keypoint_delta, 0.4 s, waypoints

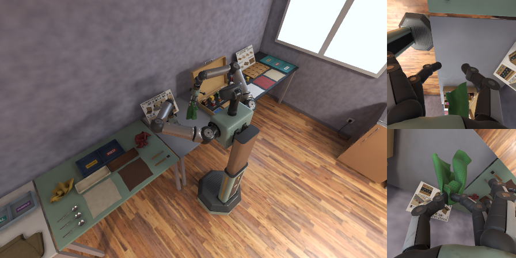R -14 1137 1339, -21 98 4, -16 0 -99, 0, tips 0 -12 144, 23 77 145, 0 4 142, -23 78 145. L -193 1266 1125, 11 99 9, -65 0 76, 40, tips 0 30 145, 23 -103 129, 0 -28 147, -23 -102 129. Base. Camera 1618, -1 76 65, 100 1 0

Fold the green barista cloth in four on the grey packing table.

R499500499500500501500500501t500517491i500500500m500481489r500500500 L498500498500500506505501499t500500500i500501500m500501500r500500500 B499424499
